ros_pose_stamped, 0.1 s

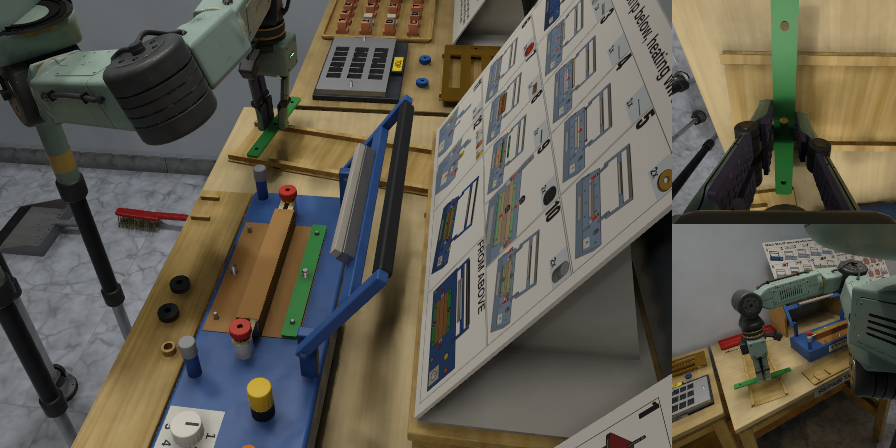R 523 153 63, 0 0 -100, 98 -18 0, 19. Base. Camera 793 -822 660, -13 76 -64, 99 14 -4
pose: {position: {x: 0.5225, y: 0.1530, z: 0.0631}, orientation: {x: 0.768, y: 0.641, z: -0.001, w: 0.001}}
gripper: {position: 0.0192}
base: {forward: 0.0000, left: 0.0000, turn_left: 0.000}

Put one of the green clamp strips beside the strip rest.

pose: {position: {x: 0.5210, y: 0.1514, z: 0.0491}, orientation: {x: 0.767, y: 0.641, z: -0.001, w: 0.001}}
gripper: {position: 0.0130}
base: {forward: 0.0000, left: -0.0001, turn_left: 0.000}
